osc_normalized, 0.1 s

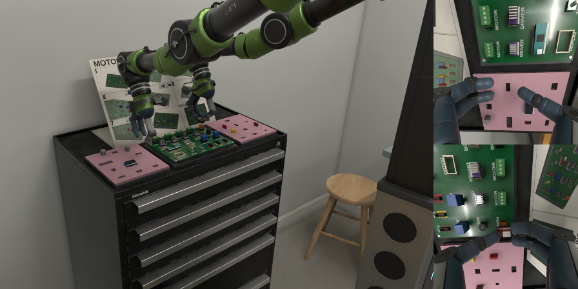R 655 -109 60, 4 5 -100, 100 -7 4, 16, tips 0 -17 130, 12 16 130, -12 16 131. L 659 137 57, 4 -2 -100, -96 26 -5, 35, tips 0 27 129, 12 -26 130, -12 -26 131. Base. Camera -286 844 593, 61 -67 -43, -73 -68 3

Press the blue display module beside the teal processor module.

[-0.023, 0.082, 0.005, -0.033, 0.001, 0.254, 0.99, 0.000, 0.000, 0.000, 0.000, 0.000, 0.000, 0.000, 0.000, 0.000, -0.011, 0.056, 0.004, -0.036, 0.051, 0.292, 0.44, 0.000, 0.000, 0.000, 0.000, 0.000, 0.000, 0.000, 0.000, 0.000, 0.000, 0.000, 0.000]
